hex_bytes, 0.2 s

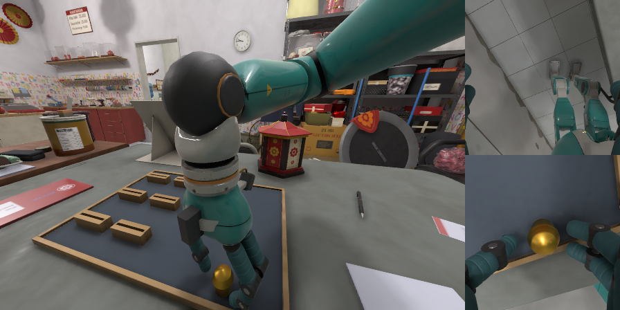R -16 233 149, 4 100 -1, 83 -4 -55, 45, tips 0 -31 145, 12 30 146, -12 31 146. L -396 -61 -38, 0 100 0, 70 0 72, 126, tips 0 75 145, 12 -74 147, -12 -74 147. Base. Head -46 20. Camera 271, 0 34 94, 100 0 0

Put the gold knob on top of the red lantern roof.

800800800800800800B678008348008007D98008007CD803800800800800800800000800800800800800800800800800800800800800800
